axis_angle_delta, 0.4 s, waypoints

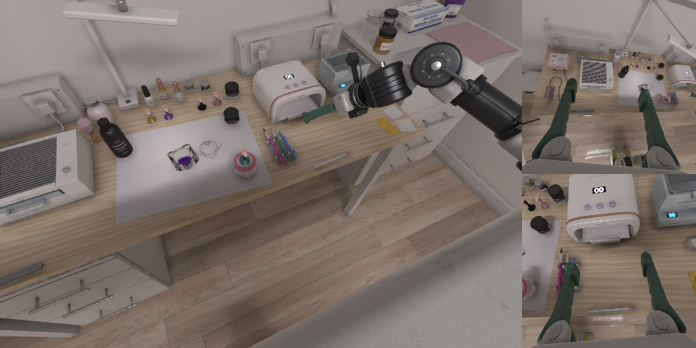R 654 -441 119, 63 3 -78, 7 -100 1, 124. L 542 404 496, 71 -17 -68, -15 -98 8, 124. Camera 194 -28 648, 51 -22 -83, -40 -92 0

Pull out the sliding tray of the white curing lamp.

right position: 7.7 1.4 -6.7; rotation: 0.19 -0.39 -0.90 4.5
left position: 0.0 0.0 0.0; rotation: -0.66 -0.44 -0.61 0.1
